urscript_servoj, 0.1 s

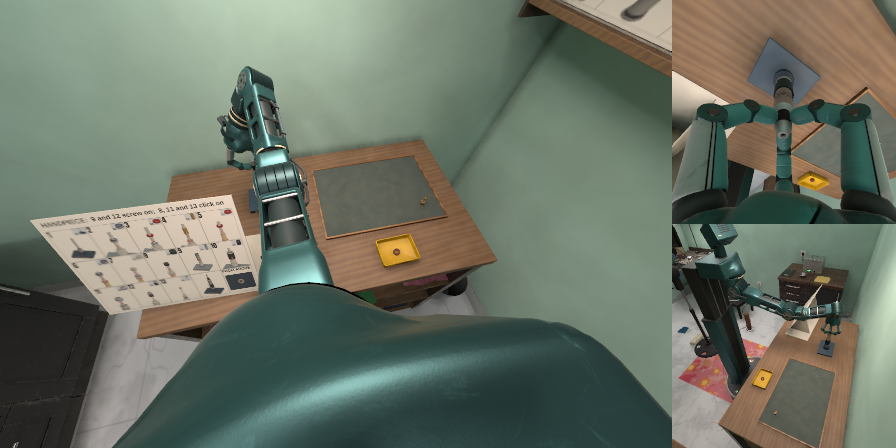R joints 5 67 45 42 -108 103, 670 25 982, 0 0 -100, -5 -100 0, 18, tips 0 -17 137, 15 8 136, -15 9 137. Torso joints 614. Base. Camera 98 -25 1493, 48 -19 -86, -36 -93 0
servoj([0.0792, 1.1748, 0.7807, 0.7411, -1.8797, 1.7999])
rq_move(225)
set_thumb([0.000, -0.017, 0.137])
set_index([0.015, 0.008, 0.136])
set_middle([-0.015, 0.009, 0.137])
set_torso([0.614])
set_base([0.000, 0.000, 0.0000])

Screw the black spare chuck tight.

servoj([0.0798, 1.1792, 0.7681, 0.7411, -1.8808, 1.7884])
rq_move(231)
set_thumb([0.000, -0.019, 0.136])
set_index([0.011, 0.006, 0.137])
set_middle([-0.011, 0.006, 0.137])
set_base([0.000, 0.000, -0.0001])
